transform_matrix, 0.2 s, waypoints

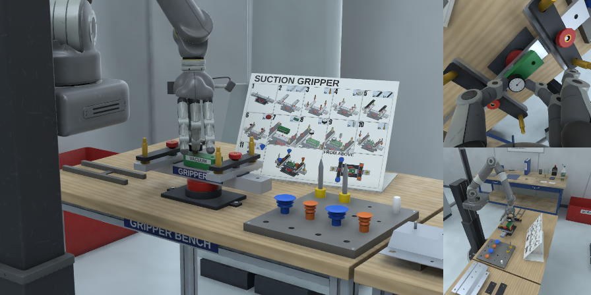R 479 4 139, -9 -8 -99, -75 -65 12, 30, tips 0 -29 175, 30 102 174, 0 24 177, -30 99 175. Base. Camera -924 -1084 555, 79 57 -24, 58 -81 -1
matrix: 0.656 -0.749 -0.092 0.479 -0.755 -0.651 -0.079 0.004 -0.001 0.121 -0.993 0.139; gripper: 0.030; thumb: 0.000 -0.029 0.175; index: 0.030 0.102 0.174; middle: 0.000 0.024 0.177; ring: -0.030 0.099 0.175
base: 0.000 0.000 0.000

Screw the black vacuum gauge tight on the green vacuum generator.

matrix: 0.663 -0.743 -0.091 0.479 -0.749 -0.658 -0.080 0.003 -0.001 0.121 -0.993 0.140; gripper: 0.016; thumb: 0.000 -0.027 0.174; index: 0.030 0.103 0.173; middle: 0.000 0.021 0.176; ring: -0.030 0.101 0.174
